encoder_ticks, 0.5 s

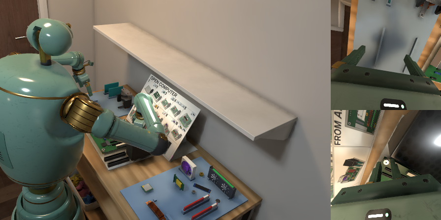R joints 61 32 -66 102 101 -121 167, 465 -144 56, 0 0 -100, -90 -44 -1, 25. L joints 50 64 -45 118 96 -104 67, 468 320 123, 25 -4 -97, -17 -98 0, 110. Torso joints 300. Base. Camera -404 -942 964, 68 51 -53, 66 -75 11
2747,2413,1297,3211,3198,674,3943,25,2613,2771,1534,3392,3142,865,2814,110,300,0,0,2048

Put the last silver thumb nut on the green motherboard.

2810,2422,1293,3240,3300,615,3826,25,2613,2771,1534,3392,3143,866,2814,110,300,0,0,2048
